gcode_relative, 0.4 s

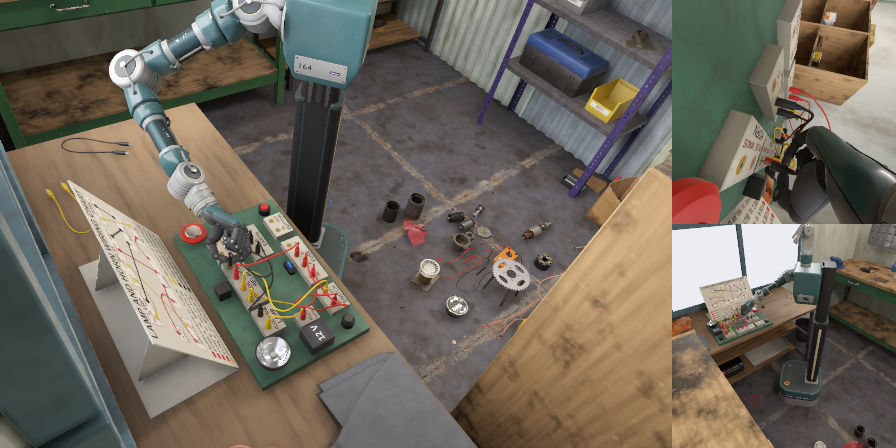R 557 -66 854, 85 26 -45, -27 96 5, 0, tips 18 35 106, 20 56 108, 6 45 62, -10 43 56, -22 42 51. Base. Camera 1211 182 1791, -67 -3 -74, -19 97 14

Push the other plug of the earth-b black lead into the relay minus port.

G91 G1 X-0.8 Y-0.4 Z-2.1 A0.0 B0.0 C0.0 S0.0
